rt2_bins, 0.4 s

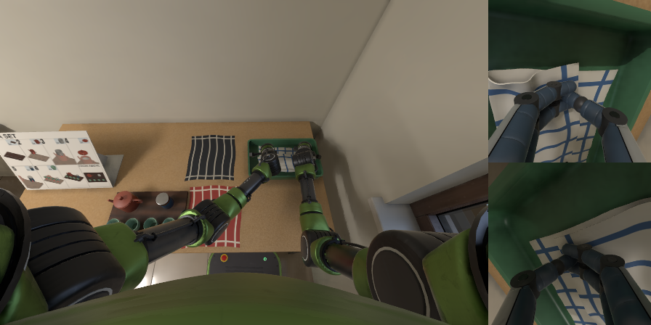R 625 -279 784, 32 -11 -94, -89 29 -34, 0, tips 0 1 141, 12 -1 144, -12 0 144. L 612 -97 785, 34 0 -94, 94 3 34, 0, tips 0 -1 141, 12 0 144, -12 -1 144. Base. Camera 99 0 1655, 48 1 -88, 2 -100 0

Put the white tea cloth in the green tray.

0 136 127 127 128 128 128 255 128 127 129 128 128 129 128 128 128 140 127 128 128 128 128 255 128 128 129 128 128 128 128 128 128 128 128 128
